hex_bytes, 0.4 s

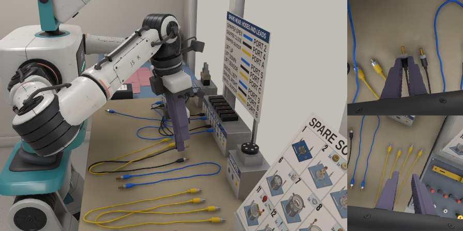R 22 394 730, 19 98 8, 40 0 -92, 27. L 26 618 1037, 8 100 2, 29 0 -96, 12. Base. Camera 1497, 0 43 90, 100 -1 0

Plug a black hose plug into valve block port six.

800800800800800800C98B406CA6D07E47F78EDFFF800800800
